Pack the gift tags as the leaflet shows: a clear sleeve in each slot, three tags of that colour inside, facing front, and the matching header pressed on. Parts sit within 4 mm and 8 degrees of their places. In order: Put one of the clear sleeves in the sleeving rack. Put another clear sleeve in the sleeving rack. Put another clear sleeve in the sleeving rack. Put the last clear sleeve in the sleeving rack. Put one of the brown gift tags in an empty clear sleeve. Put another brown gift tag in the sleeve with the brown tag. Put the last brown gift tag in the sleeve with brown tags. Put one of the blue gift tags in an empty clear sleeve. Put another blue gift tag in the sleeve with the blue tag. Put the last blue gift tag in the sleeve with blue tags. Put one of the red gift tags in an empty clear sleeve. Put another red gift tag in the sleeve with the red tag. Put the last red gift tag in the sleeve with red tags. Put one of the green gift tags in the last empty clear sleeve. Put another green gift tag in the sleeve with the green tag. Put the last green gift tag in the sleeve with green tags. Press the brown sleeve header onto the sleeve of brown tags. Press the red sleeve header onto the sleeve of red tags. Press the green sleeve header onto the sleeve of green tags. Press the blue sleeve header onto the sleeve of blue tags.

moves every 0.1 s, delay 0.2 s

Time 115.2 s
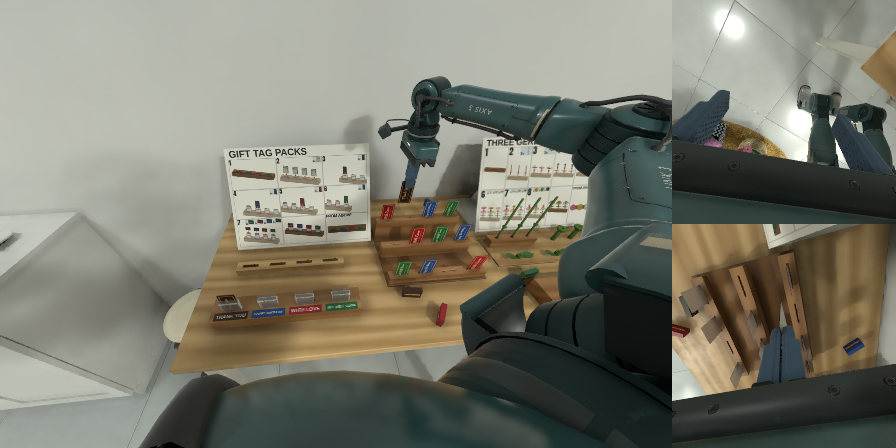C542 R547578379501600502491498600000e595526320 L378578255500600501588499548110e373536181 E472542

R455502474
R456503474e481493511
R457503475e479492511
R457504475e476493512
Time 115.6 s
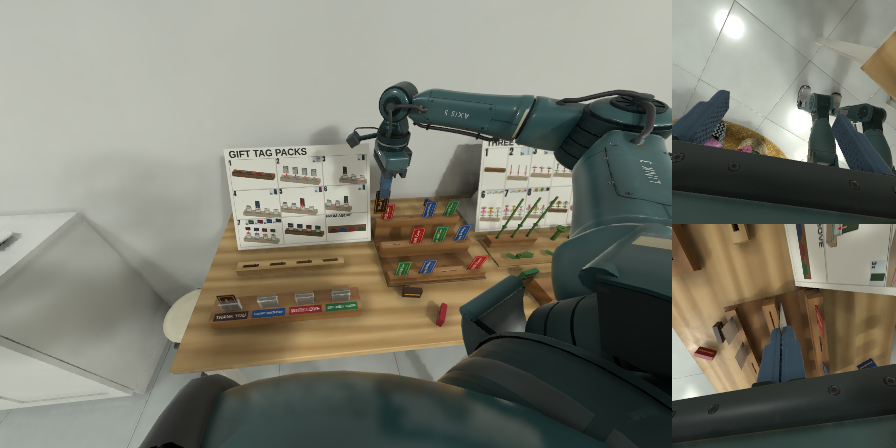C542 R528579368501600502491498600000e589524324 L378578255500600501588499548110e373536181 E472542

R457505474
R456504474499500501500
R456504474
R457504474
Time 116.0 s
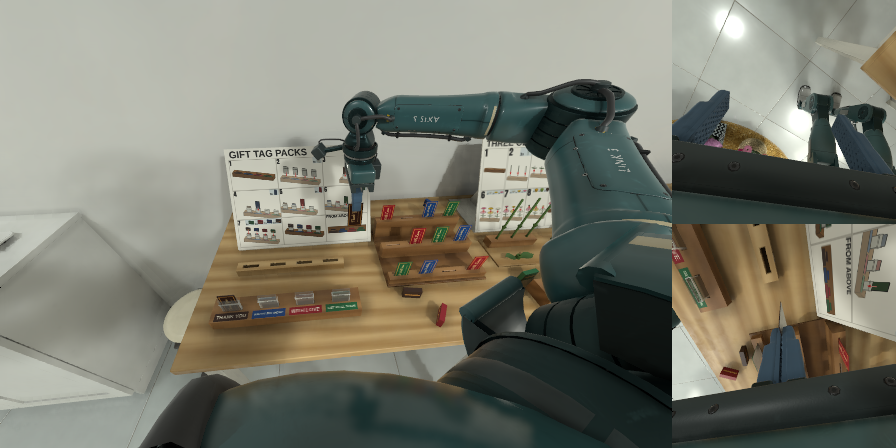C542 R510581357501600502491498600000e579522329 L378578255500600501588499548110e373536181 E472542

R458505474
R458505473499500500500e461495507
R457505473e459495506
R456504473e458497504
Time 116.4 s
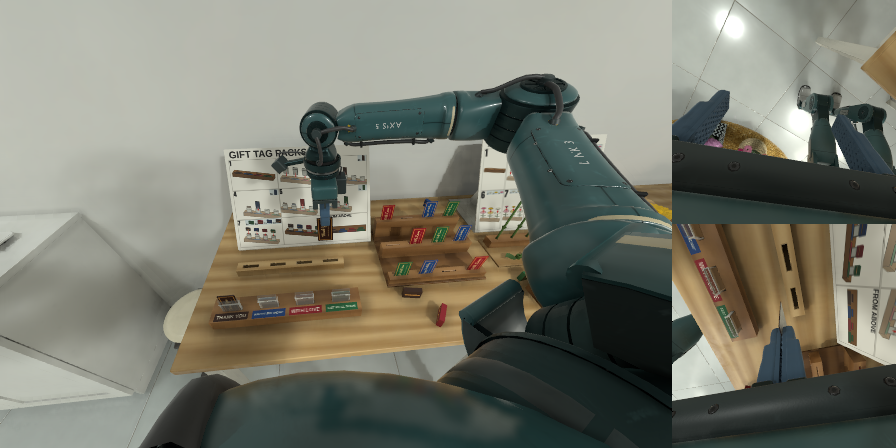C542 R491583346501600501491499600000e565521334 L378578255500600501588500548110e373536181 E472542

R456504473e456499502
R456504473e455500499
R455502474e455500496
R455503474499500500500e454502493
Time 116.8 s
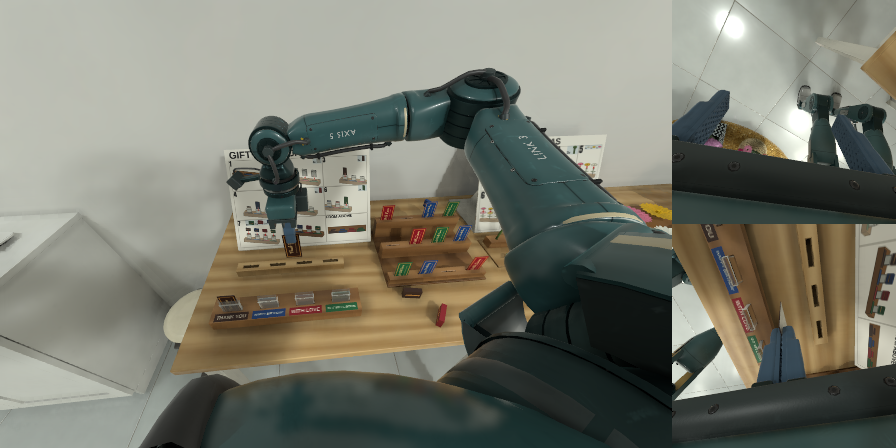C542 R475585336501600500491500600000e547520335 L378578255500600501588500548110e373536181 E472542

R456504474e455503490
R456505475
R459504477
R471505483
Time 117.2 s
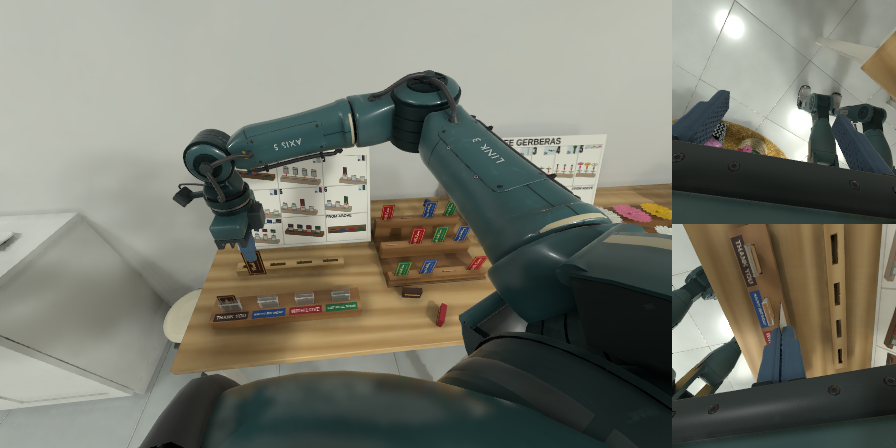C542 R454586323502600499491501600000e527520333 L378578255500600501588499548110e373536181 E472542

R484506491500500501500
R491507495
R492506495
R494504496
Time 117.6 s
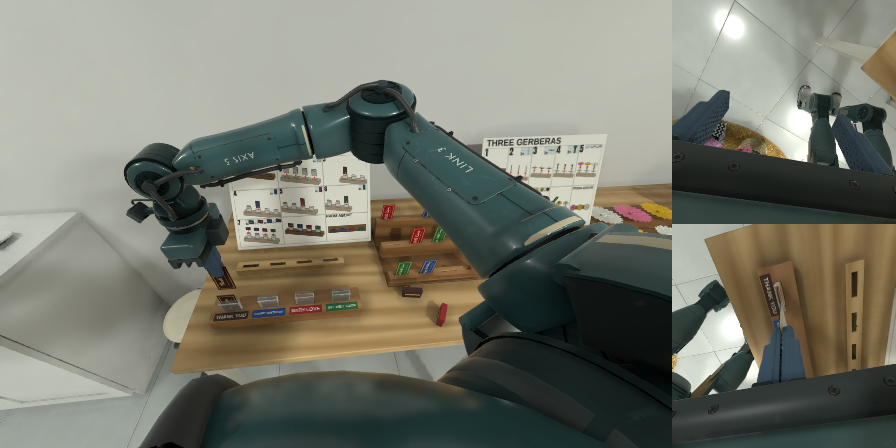C542 R441588316502600499491501600000e514522328 L378578255500600501588499548110e373536181 E472542

hold
hold
hold
hold
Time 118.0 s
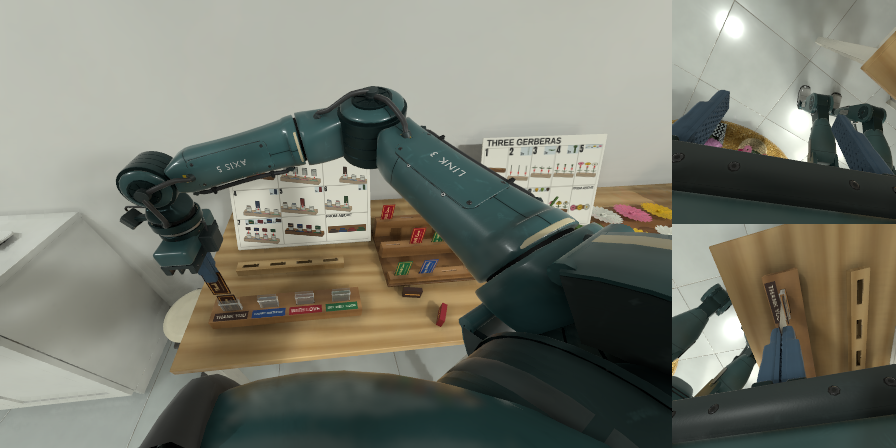C542 R439590314501600499491501600000e512523327 L378578255500600501588499548110e373536181 E472542

R500501500
R501503499
R501506499
R500508500
R500509500
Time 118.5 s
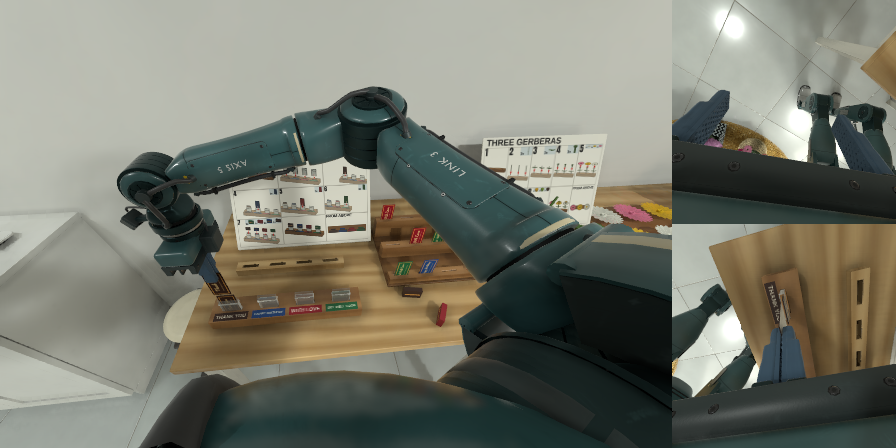C542 R439590314501600499491501600000e512523327 L378578255500600501588499548110e373536181 E472542

R500509500
R500506500
R500502500
hold
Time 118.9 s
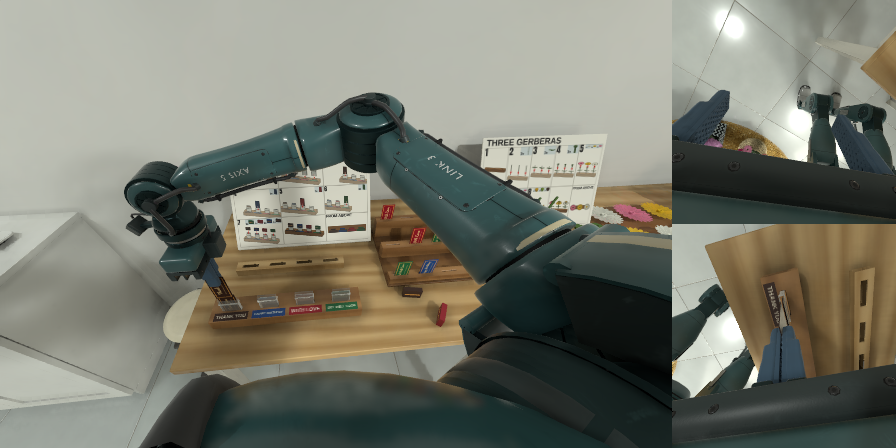C542 R439594314501600499491501600000e512525327 L378578255500600501588499548110e373536181 E472542

hold
R500501500
hold
R500503500
R499503500
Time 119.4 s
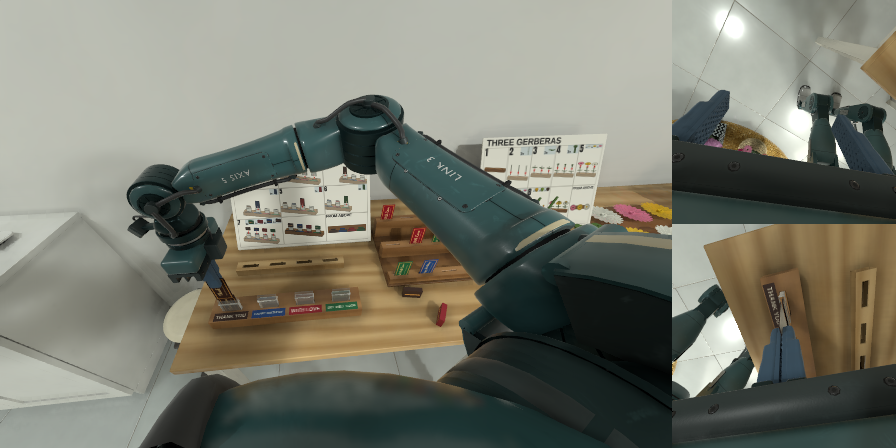C542 R439595314501600499491501600000e512525327 L378578255500600501588499548110e373536181 E472542

R499503500
R500503500
R500504500
R500504500
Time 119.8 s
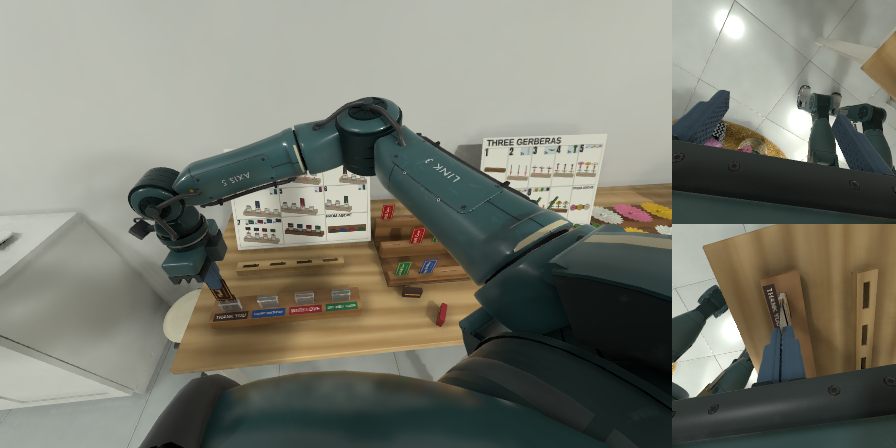C542 R439596314501600499491501600000e511526327 L378578255500600501588499548110e373536181 E472542

hold
hold
hold
R500504500
R501508500
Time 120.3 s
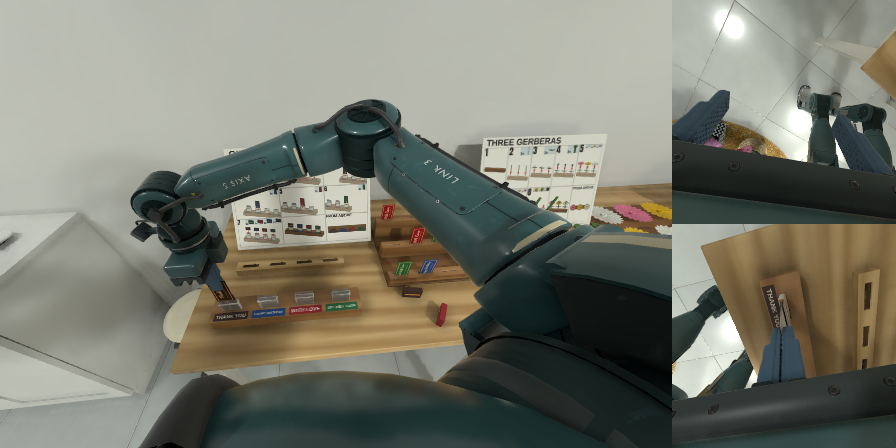C542 R439597314501600499491501600000e511527327 L378578255500600501588499548110e373536181 E472542

R501511499
R500511500
R500511500
R500511500
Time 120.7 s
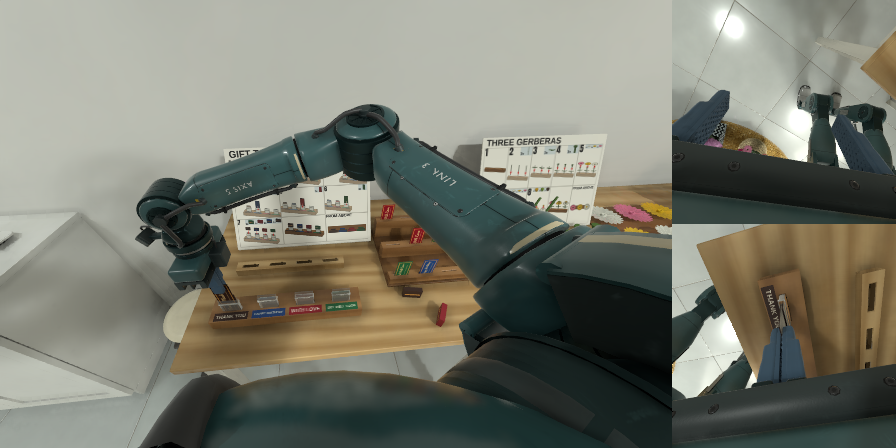C542 R439600314501600499491501600000e511528327 L378578255500600501588499548110e373536181 E472542

R500512500
R500511500
R500506500
hold
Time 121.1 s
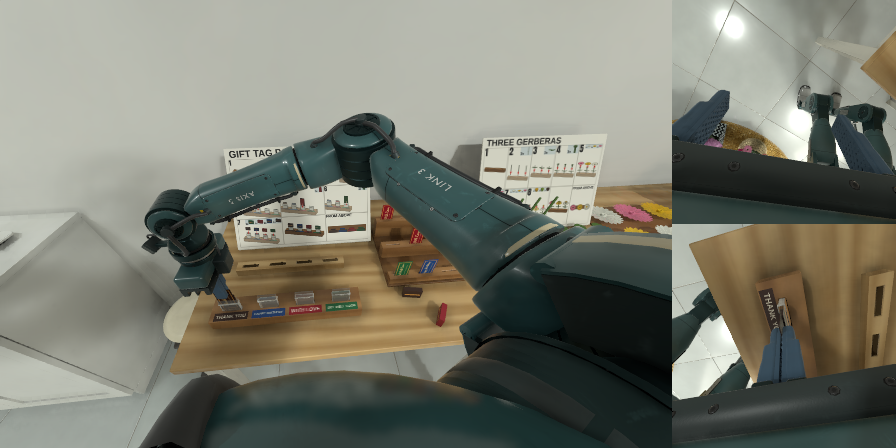C542 R439605314501600499491501600000e510531327 L378578255500600501588499548110e373536181 E472542

R500500500
hold
R500500500500500500515
hold
hold
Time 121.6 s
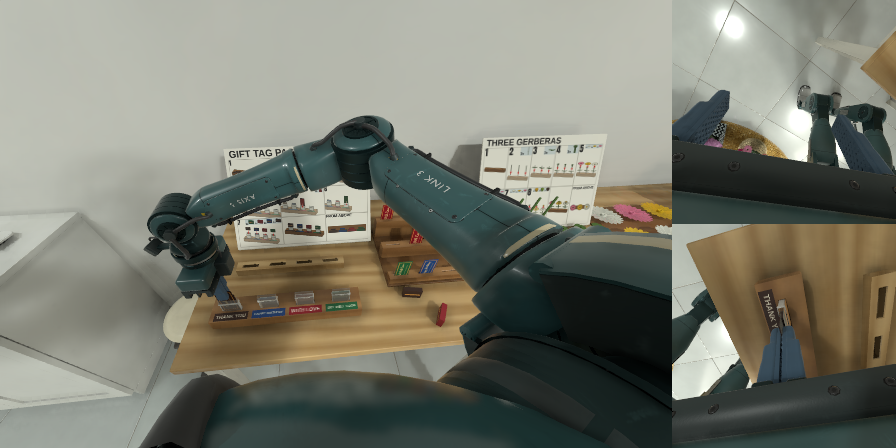C542 R439606314501600499491501600000e510532327 L378578255500600501588499548110e373536181 E472542

hold
hold
hold
R500493500
R500488500
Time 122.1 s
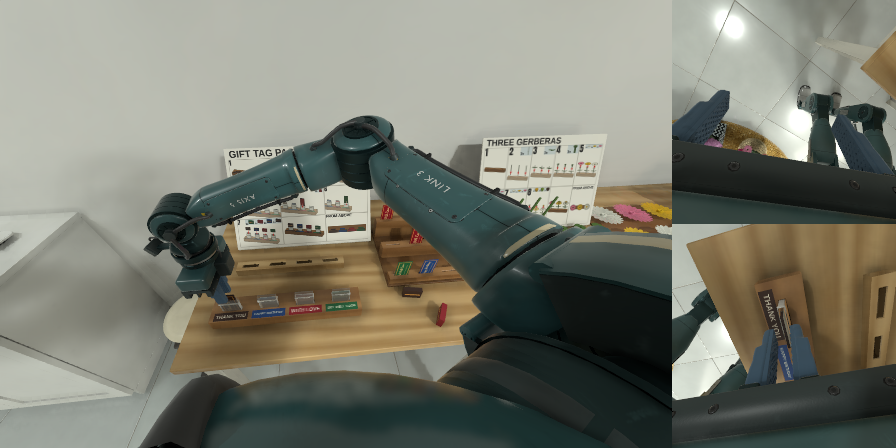C542 R439606314501600499491501600015e510532327 L378578255500600501588499548110e373536181 E472542

R500490500
hold
hold
R500500500
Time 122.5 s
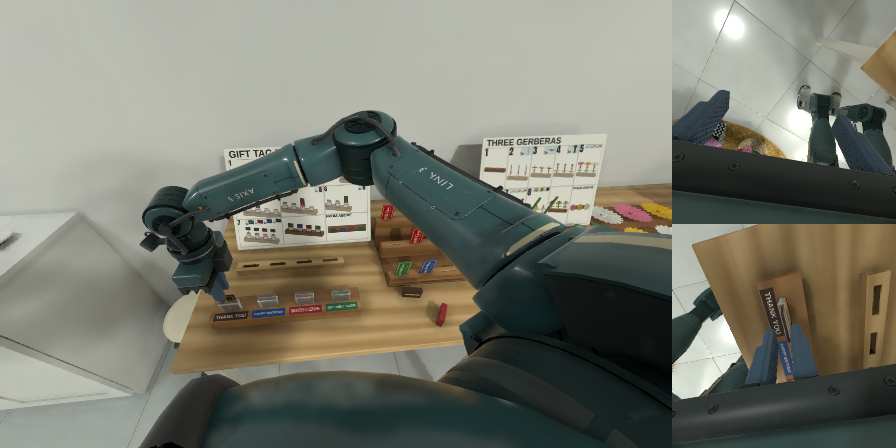C542 R439603314501600499491501600015e511530327 L378578255500600501588499548110e373536181 E472542

R503499501500500500504
R515497503
R529495507
R541498509
R547501510
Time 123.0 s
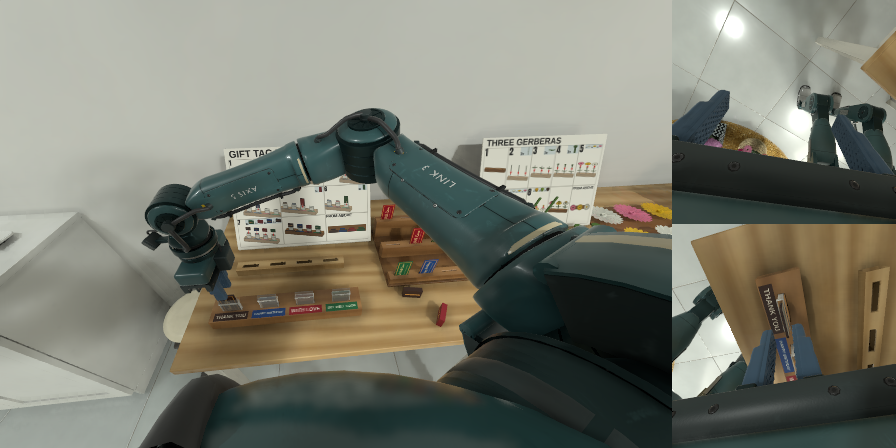C542 R442602315501600499491501600019e513529329 L378578255500600501588499548110e373536181 E472542

R550502511e545492512
R551501511
R551501511
R552501510
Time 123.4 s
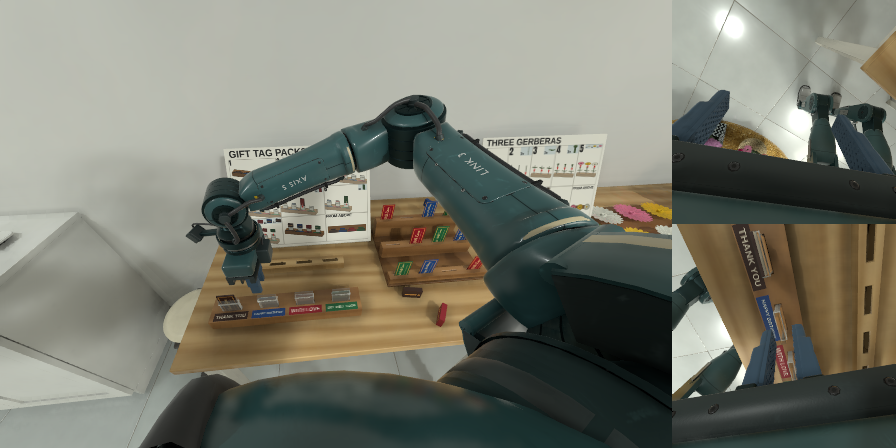C542 R458602318501600500491500600019e531526335 L378578255500600501588499548110e373536181 E472542

R552502510501500499500
R551502511
R551502512e551499492
R551502512e553499488
